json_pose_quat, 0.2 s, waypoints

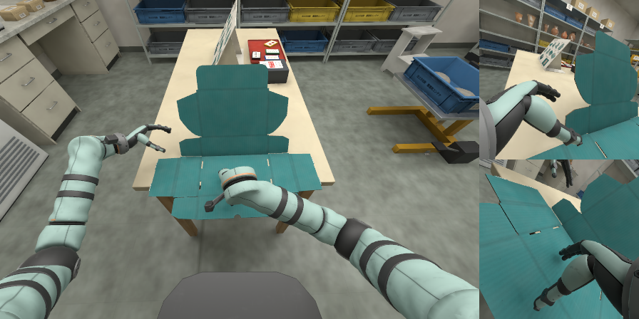R 423 42 807, -2 0 -100, 95 32 -2, 81, tips 13 -11 103, 18 89 104, 4 87 107. L 575 254 874, 3 -88 -47, -100 -1 -4, 76, tips 13 5 104, 18 -84 105, 3 -84 105. Base. Head 0 45. Camera 155 2 1333, 59 0 -81, 0 -100 0
{"right": {"position": [0.423, 0.042, 0.807], "rotation": [0.008, -0.581, -0.813, 0.007], "gripper": 0.081, "thumb": [0.013, -0.011, 0.103], "index": [0.018, 0.089, 0.104], "middle": [0.004, 0.087, 0.107]}, "left": {"position": [0.575, 0.254, 0.874], "rotation": [0.349, 0.603, -0.611, 0.376], "gripper": 0.076, "thumb": [0.013, 0.005, 0.104], "index": [0.018, -0.084, 0.105], "middle": [0.003, -0.084, 0.105]}, "base": [0.000, 0.000, 0.000], "head": [-0.001, 0.781]}

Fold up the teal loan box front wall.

{"right": {"position": [0.403, 0.042, 0.810], "rotation": [-0.009, -0.560, -0.828, -0.020], "thumb": [0.013, -0.010, 0.103], "middle": [0.003, 0.089, 0.105]}, "left": {"position": [0.553, 0.250, 0.872], "rotation": [0.328, 0.569, -0.669, 0.349], "gripper": 0.077}}
